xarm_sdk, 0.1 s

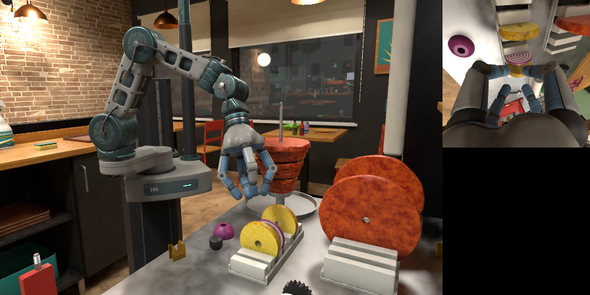R 515 176 151, 45 -1 -89, 88 -19 44, 41, tips 0 -30 157, 29 0 158, 0 30 158, -30 0 157. Base. Camera 1122 -96 382, -93 31 -19, 32 95 -3
arm.set_servo_cartesian([514.9, 176.3, 151.3, 153.8, -4.6, 79.8])
arm.set_gripper_position(217)
arm.move_thumb(0.0, -29.7, 157.0)
arm.move_index(29.5, 0.0, 157.6)
arm.move_middle(0.0, 30.2, 157.5)
arm.move_ring(-30.1, 0.0, 157.3)
base.move(0.0, 0.0, 0.0)

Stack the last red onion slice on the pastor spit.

arm.set_servo_cartesian([530.2, 179.3, 136.8, 150.1, 0.6, 79.2])
arm.set_gripper_position(218)
arm.move_thumb(0.0, -30.0, 156.6)
arm.move_middle(0.0, 30.7, 157.2)
arm.move_ring(-30.7, 0.0, 157.4)
base.move(0.1, 0.0, 0.0)
